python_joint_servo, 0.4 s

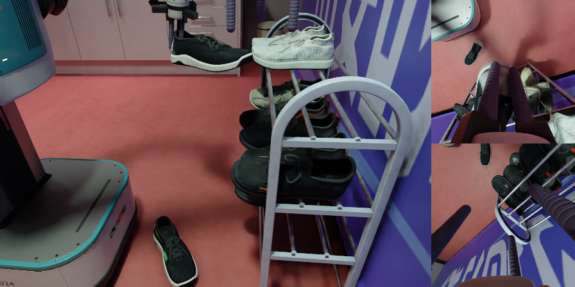R joints 139 -10 14 59 27 -94 46, 709 -52 836, 0 0 -100, 0 100 0, 116. L joints 162 -13 -11 124 27 -57 -8, 448 297 702, -14 10 -98, 12 99 9, 22. Torso joints 417. Camera 689 -682 955, -11 83 -54, 99 11 -3
right.servo_j([2.420, -0.180, 0.238, 1.028, 0.466, -1.642, 0.795])
right.gripper.move(0.116)
left.servo_j([2.822, -0.235, -0.199, 2.158, 0.476, -0.987, -0.142])
left.gripper.move(0.022)
torso.move(0.417)

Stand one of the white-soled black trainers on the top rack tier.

right.servo_j([2.420, -0.179, 0.238, 1.029, 0.465, -1.641, 0.794])
left.servo_j([2.803, -0.206, -0.133, 2.017, 0.529, -1.130, 0.233])
left.gripper.move(0.000)
